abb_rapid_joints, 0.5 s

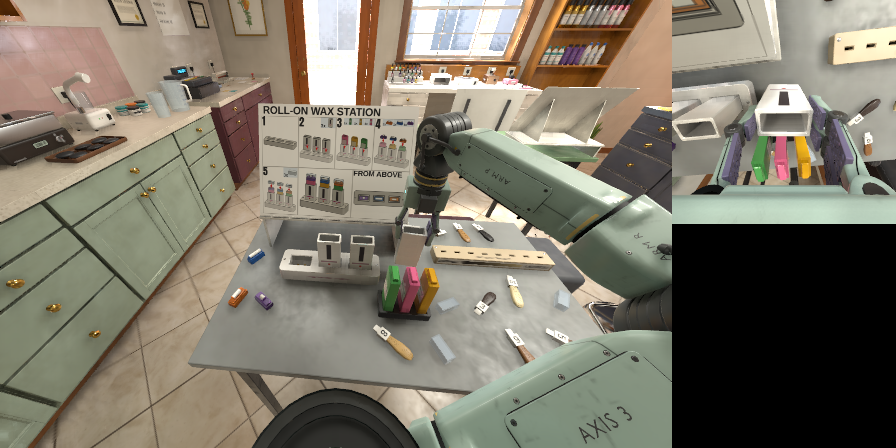R joints 80 110 -78 103 -68 97 38, 654 -196 153, 0 -1 -100, -20 -98 0, 59. Torso joints 618. Base. Camera 241 0 537, 76 0 -65, 0 -100 0
MoveAbsJ [79.7,109.6,-78.0,102.9,-68.5,96.7,38.1], vmax, fine, tool0;
g_MoveTo 59.4;
Set_torso [617.8];
Set_base [0.0,0.0,0.0];

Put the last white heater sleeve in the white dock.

MoveAbsJ [78.4,111.5,-70.1,98.9,-65.2,104.7,14.8], vmax, fine, tool0;
g_MoveTo 49.8;
